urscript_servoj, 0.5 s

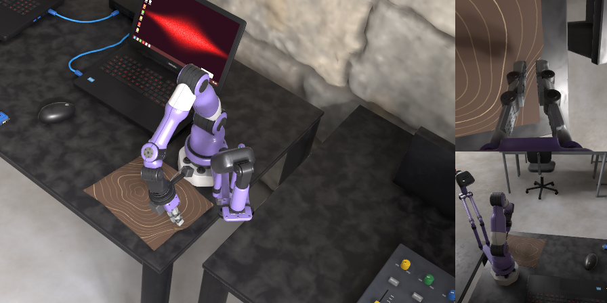R joints -48 21 122 -22 50 21, 98 211 778, -35 -2 -94, -63 74 22, 10. Camera 287 1290 2234, -18 -66 -73, -98 13 12
servoj([-0.8298, 0.3691, 2.1221, -0.3866, 0.8779, 0.3627])
rq_move(223)

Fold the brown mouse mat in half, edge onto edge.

servoj([-1.1073, 0.3061, 2.1198, -0.0452, 0.9016, 0.4489])
rq_move(105)
